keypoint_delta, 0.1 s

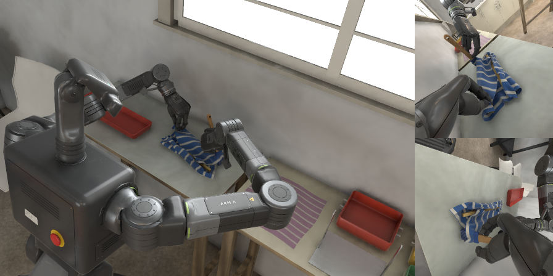R 103 898 1021, 41 72 56, -91 34 23, 28, tips 15 26 125, 23 66 124, 6 71 126, -10 41 66, -22 39 59. L -55 934 1184, 6 100 -4, -75 7 65, 0, tips 13 -46 124, 25 -52 126, 7 -56 128, -10 -43 56, -22 -42 51. Base. Camera 1757, 4 64 77, 100 -7 0

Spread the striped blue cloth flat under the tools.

R497510498513494496507493509t500500500i503509502m500495499r500500500l500500499 L501500500499500501499500501t508463477i492523488m496526484r500500500l500500500 B500500500
